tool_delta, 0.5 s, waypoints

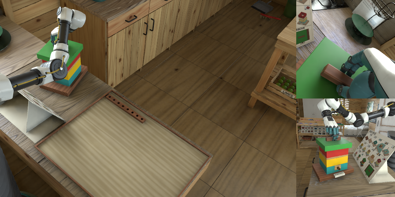R -379 1044 1343, -3 100 -1, -95 -2 31, 17, tips 15 29 124, 24 61 125, 6 61 125, -11 43 56, -22 42 51. Base. Camera 1288, 7 72 69, 100 -10 0

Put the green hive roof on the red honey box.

R500501501499499500523t500489499i500512500m500512500r500500504l501498505 B500500500
